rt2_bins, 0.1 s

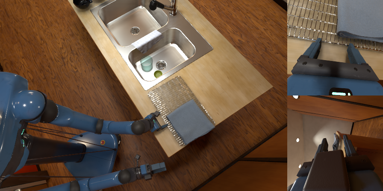R 685 88 975, 90 44 2, 16 -28 -95, 50. L 623 354 945, 49 46 -75, 68 -73 0, 80. Camera 651 130 2061, -15 30 -94, 97 22 -8

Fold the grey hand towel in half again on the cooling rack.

0 128 128 128 128 128 128 120 136 135 128 128 128 128 38
